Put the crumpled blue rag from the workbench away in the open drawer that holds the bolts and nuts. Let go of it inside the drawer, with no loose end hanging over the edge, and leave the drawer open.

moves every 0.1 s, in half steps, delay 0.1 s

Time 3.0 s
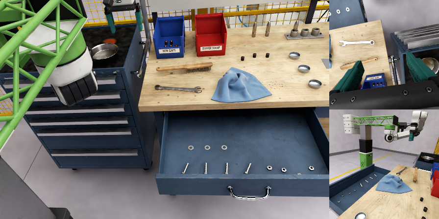C543 R458607477500600500400500508094e382581478

hold
R502500500
R506500500e500486496
R514504499500502500500e502478494
R520508497e508478498
R528512497500504500500e516478501
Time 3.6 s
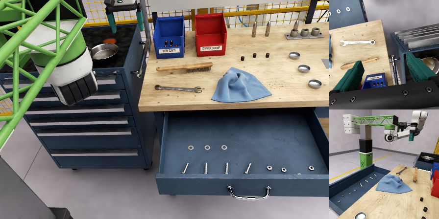C543 R459608477500600500400500508094e382579478

R536514500500504500500e522480505
R542518500500506500500e530478505
R548522498500506500500
R554526496500506500500
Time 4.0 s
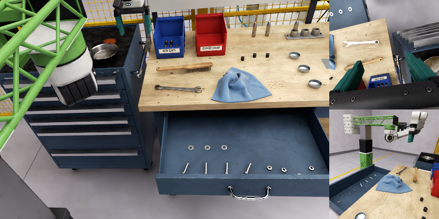C543 R466611477500600500401500511094e387574479

R562528495500508498500e553502524
R568528493500508498500
R572530491500508500500
R578534493500510500500
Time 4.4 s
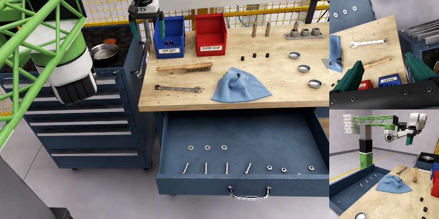C543 R479617476500600500401500517094e399574483

R580536496502510498500
R584536496500510498500e581512516
R588538496500510500500
R588538494500510500500
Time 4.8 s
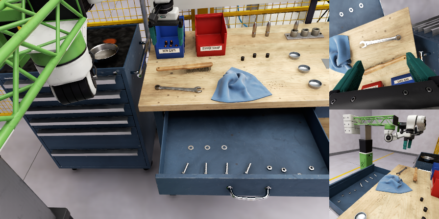C543 R497625474500600500403500524094e416577488

R588538492500510498500
R586538492500512498500e584520502
R586538494502512498500
R584538494502510498500
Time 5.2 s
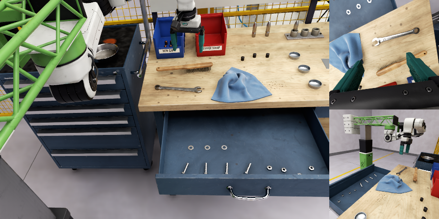C543 R516633473500600499405500531094e436582489

R582542492500510500500
R580540492500510500500e579522483
R579536489500510498500
R574530491502508498500
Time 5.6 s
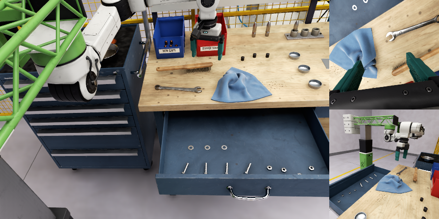C543 R534642471499600499408500539094e453587487

R568528495502508498500
R562524497500508500500
R556522500500506500500
R550520498500506498500
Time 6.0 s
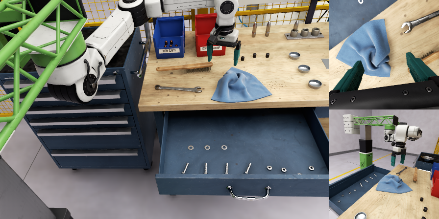C543 R549648470499600500410500544094e468592482

R542518496500506498500
R536516496
R530512497502504500500
R520508499
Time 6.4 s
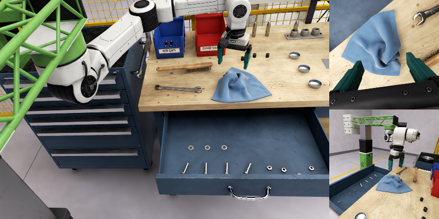C543 R558653469500600499412500548094e477596478

R512504497
R506502498
hold
hold
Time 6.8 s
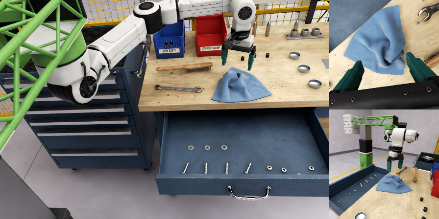C543 R561654469500600500413500549094e480597476

hold
R500502500
R500506500
R500514500
R502520500
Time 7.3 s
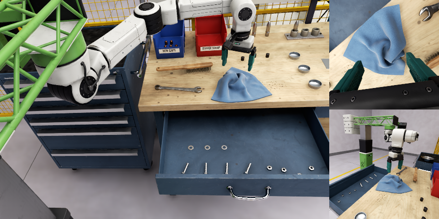C543 R562655469500600500413500549094e480597476

R502524498
R500528498
R498534500
R498540500
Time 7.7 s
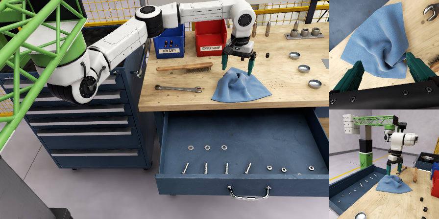C543 R562661469500600500413500549094e480600476

R500540500498502498500
R500540500e498518502
R500540500500500500500
R502540498
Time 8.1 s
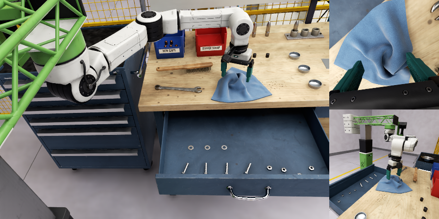C543 R562669469500600499413501549094e479605476

R500540500
R498532502
R500526502
R500522502
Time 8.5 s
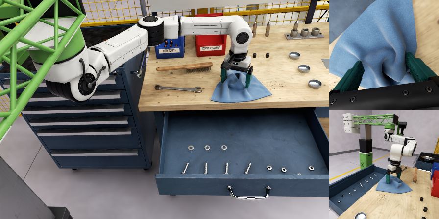C543 R562677469500600500413500549094e480609476

R500516502
R500512502
hold
hold
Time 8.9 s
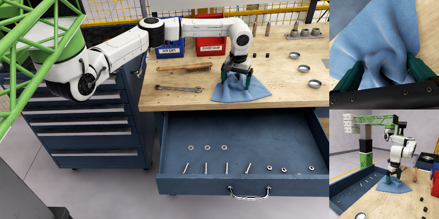C543 R562679469499600500413499549094e481611475

R500508502498500498490
R500508504498500498490
R500508502498500498490
hold
R500506502498502496490
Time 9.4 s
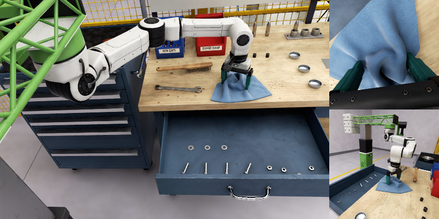C543 R562679470499600500413499549090e481611475

R500506500498502496490
R502508500498500498490
R502508500498500498490
R502508498498502498490
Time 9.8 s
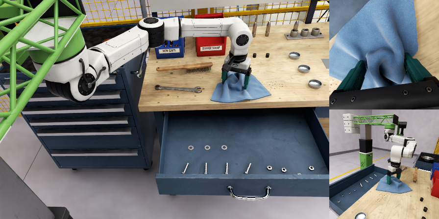C543 R562679470499600500413499549081e480611475

R500508498498502498490
R502508498498500498490
R500506498498500496490
R502506498498500496490
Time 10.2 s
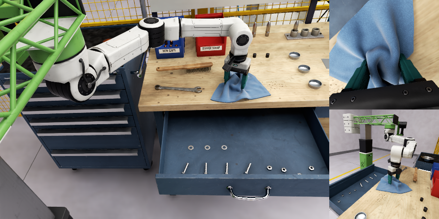C543 R562679470499600500413499549063e481611475

R502508498498500498490
R502508498498500500490
R500508498498502498490
R500508498498502498490
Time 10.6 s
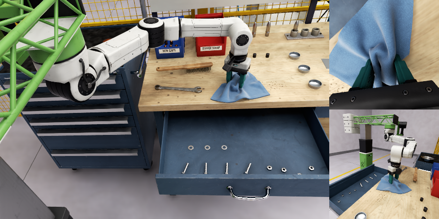C543 R562679470500600501413499549044e480611475

R500508498498500498490
R502508498498500500490
R500508498498500500490
R500508498498500498490
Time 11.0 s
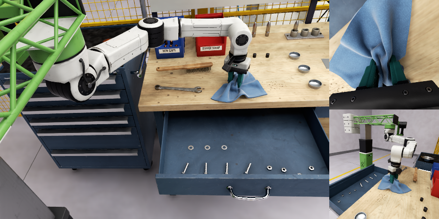C543 R562679470500600500413500549027e480611475

R500508498498500498490
R500508498498500500490
R500508496498502500490
R500508496498502500490
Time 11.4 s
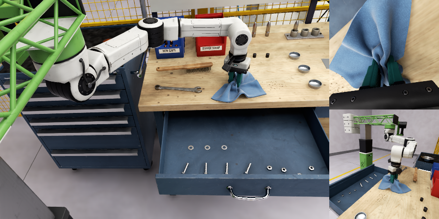C543 R562679470501600500413500549020e480611475

R500504498500500500490
R500500498
R502494496
R502484496498500500500
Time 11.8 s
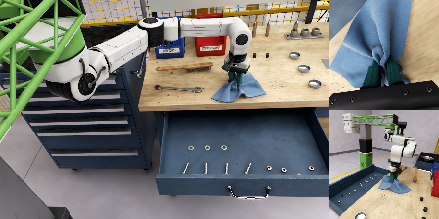C543 R562678470501600500413500549018e480611476

R502472496
R502464496
R500456494
R496452494e498470504
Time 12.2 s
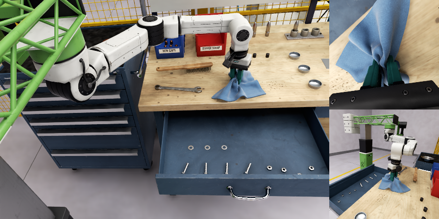C543 R562673469501600499413501549018e480609476

R496448494
R498448492
R500446492
R500446494
